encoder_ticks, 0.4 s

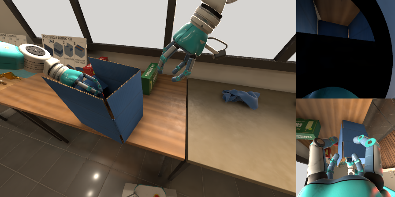R joints 91 38 -100 95 -74 39 116, 453 -27 283, 1 43 -90, -63 71 33, 55, tips 0 -34 124, 34 0 123, 0 34 123, -34 0 124. L joints 42 59 -68 79 -47 49 40, 450 250 168, 3 -77 -64, 69 48 -54, 8, tips 0 10 122, 11 0 123, 0 -11 123, -11 0 123. Torso joints 640. Base. Head 6 44. Camera 157 8 438, 72 8 -69, 10 -99 0
3080,2481,909,3124,1207,2496,3373,55,0,-34,124,34,0,123,0,34,123,-34,0,124,2524,2717,1272,2946,1517,2604,2506,8,0,10,122,11,0,123,0,-11,123,-11,0,123,640,0,0,2048,2116,2548

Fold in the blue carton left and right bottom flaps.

3209,2370,852,3117,1218,2551,3580,55,0,-35,124,34,0,123,0,34,123,-34,0,123,2526,2720,1273,2948,1519,2607,2510,9,0,11,123,11,0,123,0,-11,123,-11,0,123,637,0,0,2048,2116,2547
